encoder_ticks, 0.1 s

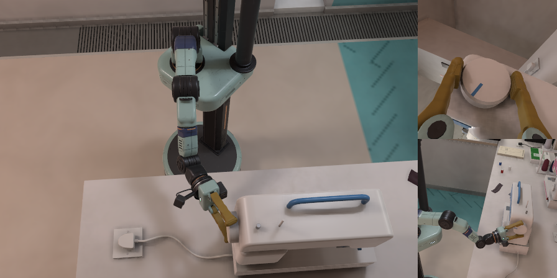R joints -43 70 64 150 60 107, 412 467 235, 34 92 20, 15 16 -98, 76. Torso joints 779. Camera 620 578 1164, -35 -30 -89, -66 75 0
1554,2840,2778,3754,2733,3262,76,779

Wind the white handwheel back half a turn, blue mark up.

1551,2720,2848,3659,2548,3413,66,779
